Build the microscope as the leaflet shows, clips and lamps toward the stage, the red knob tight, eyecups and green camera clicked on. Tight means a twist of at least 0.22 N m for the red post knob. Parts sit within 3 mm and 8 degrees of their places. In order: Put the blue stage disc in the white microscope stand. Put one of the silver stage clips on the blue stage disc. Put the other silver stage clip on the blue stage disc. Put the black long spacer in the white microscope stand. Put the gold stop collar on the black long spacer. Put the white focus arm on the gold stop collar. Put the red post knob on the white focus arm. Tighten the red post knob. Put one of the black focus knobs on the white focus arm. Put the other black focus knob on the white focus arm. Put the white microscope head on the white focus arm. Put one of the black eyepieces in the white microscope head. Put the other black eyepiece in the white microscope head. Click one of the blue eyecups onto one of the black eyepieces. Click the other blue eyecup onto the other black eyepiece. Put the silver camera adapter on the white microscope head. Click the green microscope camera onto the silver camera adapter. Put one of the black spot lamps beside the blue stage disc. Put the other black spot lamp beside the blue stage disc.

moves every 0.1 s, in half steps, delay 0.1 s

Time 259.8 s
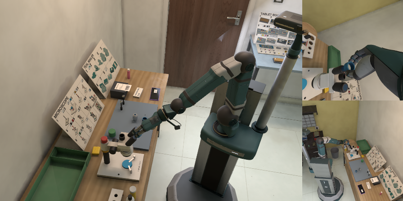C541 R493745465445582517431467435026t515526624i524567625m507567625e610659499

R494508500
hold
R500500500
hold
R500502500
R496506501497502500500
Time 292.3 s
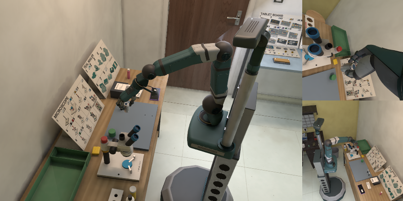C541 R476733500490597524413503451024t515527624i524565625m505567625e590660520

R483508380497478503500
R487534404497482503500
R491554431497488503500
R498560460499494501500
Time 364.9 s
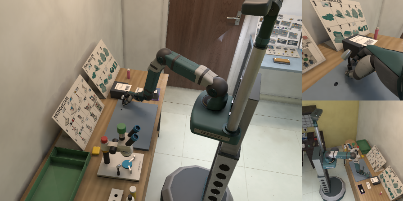C541 R464821606433573486480500598011t515529624i515566626m506544574e527700571

Rt499504500i500495500
Ri500495500
Rt500503500i501495500
Ri501497499
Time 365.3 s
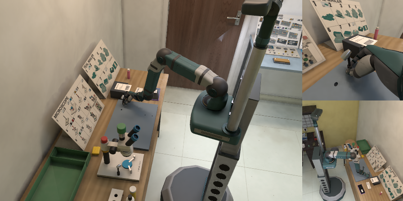C541 R464821606433573486480500598005t515532624i515561626m506544574e527700571

Rt501508498i501491497m500500498
R500498500t502514496i502486495m500500497
R500482500t502515495i502485495m500500497
R500464500t502516495i503484495m500500497
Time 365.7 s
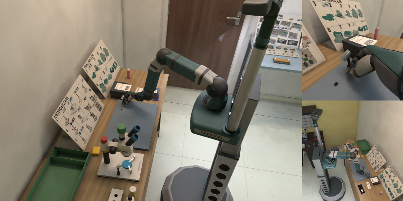C541 R464820606433573486480500598003t515533624i516559625m507544572e528699570

R500466500m500500497
R500476500i503484494m500500497
Rm500500497
hold
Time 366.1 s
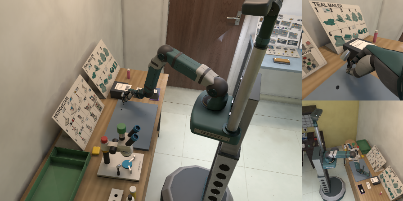C541 R464814606433573486480500598003t515533624i517559626m507544569e528694570

R499500499m500500497
hold
R499494499m500500497
R502464490500498500500
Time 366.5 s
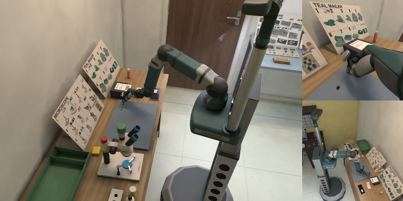C541 R464814606433573486480500598003t515533624i517558626m507544566e528694570

R503432475500496500500
R505420445500492500500m500501498
R508428414499486499500
R509448391500482497500
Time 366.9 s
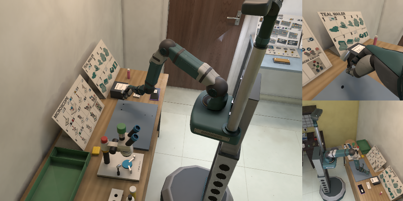C541 R465802600434573484477500597003t515533624i517558626m507544564e530682565

R508468378499480499500
R506486371499478499500
R506500369499476499500
R506514369499476499500
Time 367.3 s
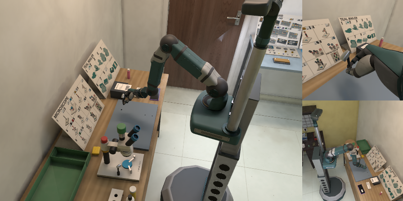C541 R467794575438574475464501593003t515533624i517558626m507545562e530671554

R505522367497474500500t503516494i501485494
R503526369499474501500
R505528370499474501500
R505528370497474500500
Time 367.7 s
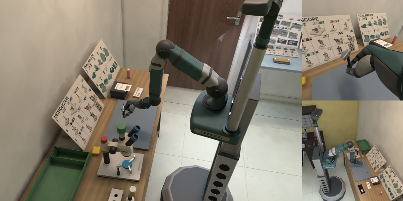C541 R469798548444574464447501585003t516534624i516559626m507545562e524673541

R505528370496474501500
R503530371496472501500
R503534377497474500500
R502536393497476500500
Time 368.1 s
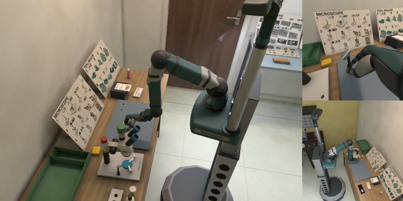C541 R471804520452573452431502573003t516534624i516559626m507545562e518679526

R500536408499480501500
R500534428499484501500
R499530448499488501500
R499522465500492500500
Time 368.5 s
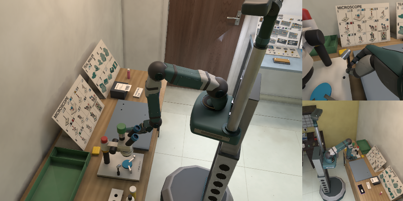C541 R471812500459573445421503561003t516534624i516559626m507545562e515687514

R499512479
R500504489500498500500
hold
R500500500
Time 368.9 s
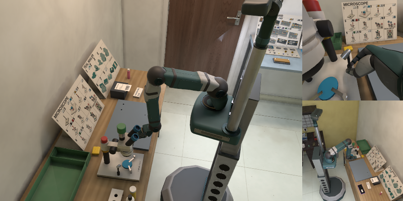C541 R471815495462573443419503558003t516534624i516559626m507545562e514690510

hold
R500500500
R501506499503498506500
R503510500505494511500
R501508501504496510500
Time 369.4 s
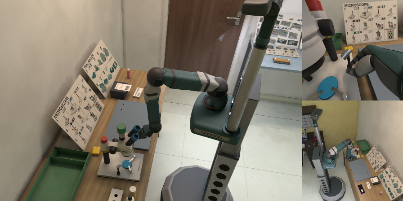C541 R471816495460572443418500557003t516534624i516559626m507545562e514691510

R500502500
hold
hold
R501508501
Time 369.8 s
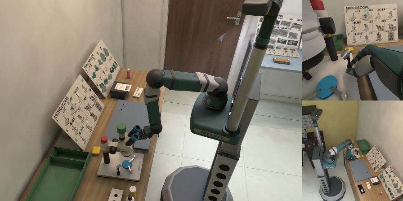C541 R471817495459572444417496556003t516534624i516559626m507545562e513694510

R501516501
hold
Rt501515495i503485494
R500500500
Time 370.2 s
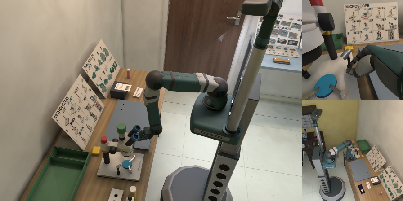C541 R471819495459572444417496556003t516534624i516559626m507545562e513696510

hold
hold
R500508500
R500514500
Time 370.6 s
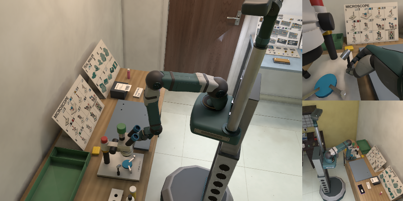C541 R472819495459572444417496556003t516534624i516559625m507545562e513696510

R499510501
hold
hold
Rt501511497i501488496
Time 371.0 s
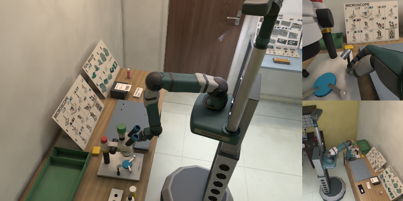C541 R471821495459572444417496556003t516534624i517559625m507545562e512698510

R501500501t500504499i500496499
R501498501t500499500i500501500
R503496503t500497500i500503500
R511482514500502500500t500495500i500505500
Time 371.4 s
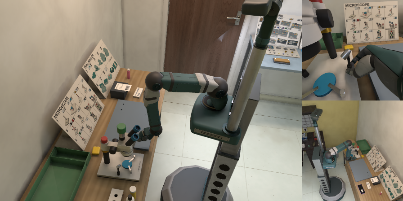C541 R472820495459572444417496556005t516532624i516560626m507545562e512698510

R519468526500506500500t500492500i500509500m500499505
R524462527499506496500t500494500i500507500m500499504
R524462522497506491500i499504500m500499509
R525462517493508484500
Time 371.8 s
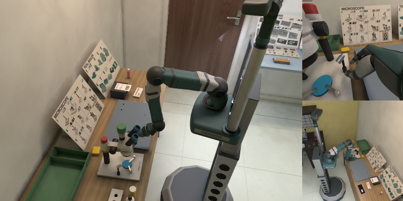C541 R476814500458572445420498559016t515525624i516569626m507544566e513692512

R521468516490512476500m500500506
R505482517489516472500
R490500518489516472500
R479518510490514476500
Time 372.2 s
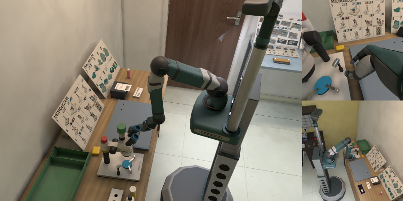C541 R479808504465575444427517567017t515524624i515569626m507543573e518679515

R477528500493510479500
R482524498497504486500
R489516500499502493500
hold
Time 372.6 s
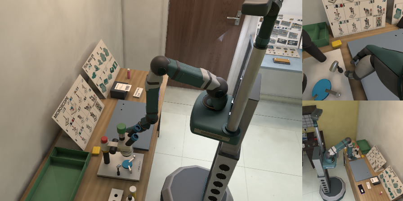C541 R475814504472577442434529570017t515524624i515569626m507543574e518679516

hold
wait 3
Rt499497501i500505501m499500505
Rt499485502i501516502m499502520
Rt500476501i504527500m497522542
